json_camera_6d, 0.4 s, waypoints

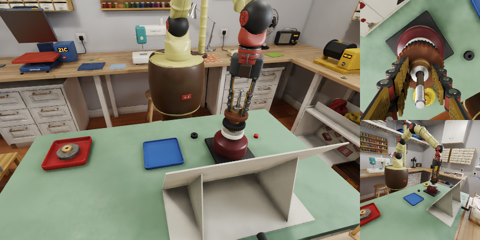R 203 -46 656, 0 82 57, -94 -20 29, 35. Base. Camera 547, 0 -82 -57
{"arm": {"position": [0.203, -0.046, 0.656], "rotation": [-0.350, 0.532, -0.771, -0.937, -0.202, 0.287], "gripper": 0.035}, "base": [0.000, 0.000, 0.000]}

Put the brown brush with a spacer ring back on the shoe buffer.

{"arm": {"position": [0.203, -0.045, 0.657], "rotation": [-0.350, 0.532, -0.771, -0.937, -0.202, 0.286], "gripper": 0.058}, "base": [0.000, 0.000, 0.000]}
